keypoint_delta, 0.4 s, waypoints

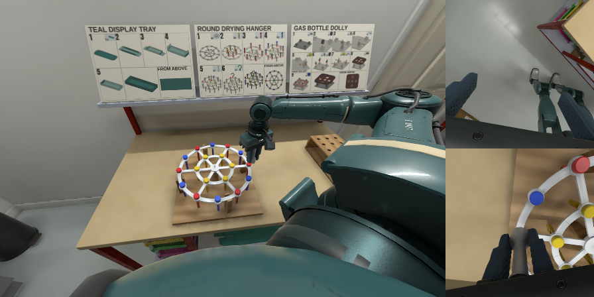R 117 414 409, 1 100 0, -89 1 -46, 24. L -545 251 -27, 0 100 0, 79 0 61, 110. Base. Head -37 42. Camera 1413, 0 67 75, 100 0 0

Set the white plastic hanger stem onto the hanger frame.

R384502509473500495524500505 L500500500 B500500500 E500500
